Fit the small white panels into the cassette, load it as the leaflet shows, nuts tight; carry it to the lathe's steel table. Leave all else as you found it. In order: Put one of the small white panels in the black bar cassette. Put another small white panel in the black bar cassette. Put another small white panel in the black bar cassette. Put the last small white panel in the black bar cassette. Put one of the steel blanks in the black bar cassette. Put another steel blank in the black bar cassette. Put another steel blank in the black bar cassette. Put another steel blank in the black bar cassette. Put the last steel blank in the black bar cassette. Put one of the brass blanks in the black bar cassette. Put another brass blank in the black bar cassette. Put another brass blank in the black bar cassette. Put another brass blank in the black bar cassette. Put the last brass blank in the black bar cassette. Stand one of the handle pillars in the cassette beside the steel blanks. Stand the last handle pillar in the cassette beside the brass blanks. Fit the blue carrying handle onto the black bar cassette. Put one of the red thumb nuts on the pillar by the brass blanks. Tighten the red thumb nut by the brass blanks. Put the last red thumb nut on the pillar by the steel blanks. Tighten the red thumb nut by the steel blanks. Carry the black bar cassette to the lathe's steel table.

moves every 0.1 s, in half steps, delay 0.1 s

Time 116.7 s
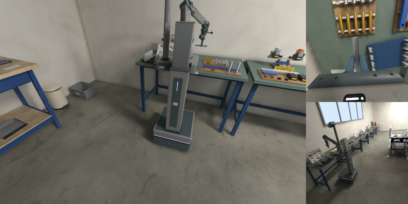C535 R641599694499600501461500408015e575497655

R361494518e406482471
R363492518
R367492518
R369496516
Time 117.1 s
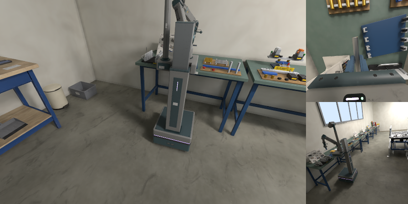C535 R612598698499600501461500408015e556493649

R369500516
R371500516e428504469
R371498520
R367500520
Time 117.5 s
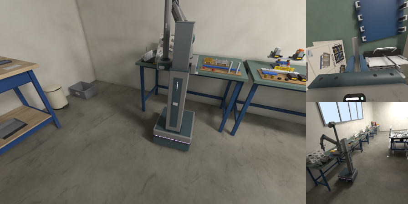C535 R584598702499600500461500408015e540492642

R365500518
R363498516
R363494512e440518468
R366496510
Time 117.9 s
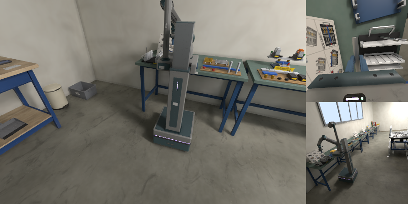C535 R556598706499600500461500408015e527494636

R368498510
R367502514
R367508516
R389522514e456546497
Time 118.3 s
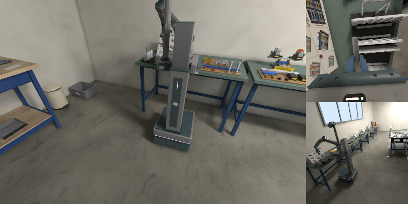C535 R527598709499600500461500408015e516499631

R419538510
R454550505
R478556504
R494556500
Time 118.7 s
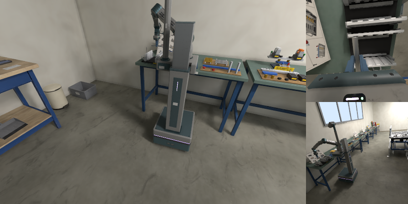C535 R508605711499600500461500408015e508509631

R498550500
R500532500
R502510500
hold
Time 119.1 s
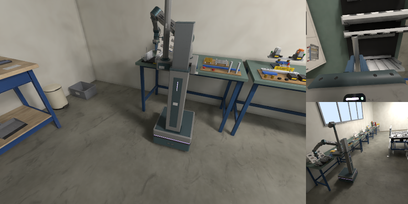C535 R507616712499600500461500408015e506514634

hold
hold
R506504500500502500500
R510512497
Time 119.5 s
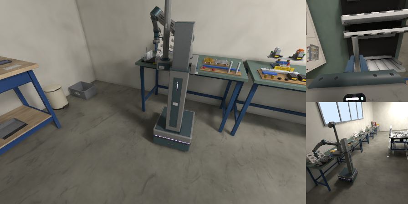C535 R507616712499600500461500408015e507514634

R508516497
R504514500
R502516500
R502522500
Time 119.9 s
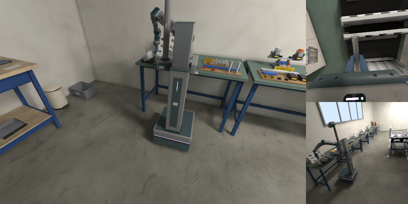C535 R509619711499600500460500408015e507515635

R500534500
R500544500
R502550500
R504548500e491534513
